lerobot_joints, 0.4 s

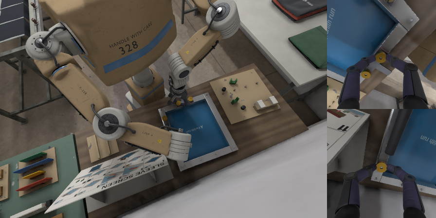R joints 72 5 -80 43 -82 -18 44, 462 -161 60, -1 0 -100, 15 99 0, 20, tips 0 -19 145, 0 18 146. L joints 91 -13 -123 96 -57 -3 -145, 273 31 55, 0 1 -100, -96 -28 -1, 20, tips 0 17 145, 0 -19 146. Torso joints 630. Base. Camera 541 -252 836, -35 23 -91, 67 74 -7
{"right_j1.pos": 72.4, "right_j2.pos": 4.9, "right_j3.pos": -79.9, "right_j4.pos": 43.3, "right_j5.pos": -82.4, "right_j6.pos": -18.0, "right_j7.pos": 44.2, "right_grip.pos": 16, "right_thumb_x.pos": 0.0, "right_thumb_y.pos": -18.8, "right_thumb_z.pos": 145.1, "right_index_x.pos": 0.0, "right_index_y.pos": 18.2, "right_index_z.pos": 146.2, "left_j1.pos": 90.9, "left_j2.pos": -12.8, "left_j3.pos": -123.1, "left_j4.pos": 96.5, "left_j5.pos": -57.4, "left_j6.pos": -3.2, "left_j7.pos": -145.2, "left_grip.pos": 16, "left_thumb_x.pos": 0.0, "left_thumb_y.pos": 17.4, "left_thumb_z.pos": 145.5, "left_index_x.pos": 0.0, "left_index_y.pos": -19.5, "left_index_z.pos": 146.2, "t1.pos": 630.2, "forward.pos": 0.0, "left.pos": 0.0, "turn_left.pos": 0.0}

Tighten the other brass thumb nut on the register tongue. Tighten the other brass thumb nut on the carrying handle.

{"right_j1.pos": 75.1, "right_j2.pos": 5.4, "right_j3.pos": -80.4, "right_j4.pos": 46.1, "right_j5.pos": -85.3, "right_j6.pos": -16.3, "right_j7.pos": 47.6, "right_grip.pos": 31, "right_thumb_x.pos": 0.0, "right_thumb_y.pos": -29.2, "right_thumb_z.pos": 145.2, "right_index_x.pos": 0.0, "right_index_y.pos": 27.4, "right_index_z.pos": 146.3, "left_j1.pos": 92.8, "left_j2.pos": -11.3, "left_j3.pos": -121.8, "left_j4.pos": 98.6, "left_j5.pos": -58.3, "left_j6.pos": -2.3, "left_j7.pos": -143.9, "left_grip.pos": 34, "left_thumb_x.pos": 0.0, "left_thumb_y.pos": 29.7, "left_thumb_z.pos": 145.5, "left_index_x.pos": 0.0, "left_index_y.pos": -30.7, "left_index_z.pos": 146.1, "t1.pos": 630.2, "forward.pos": 0.0, "left.pos": 0.0, "turn_left.pos": 0.0}
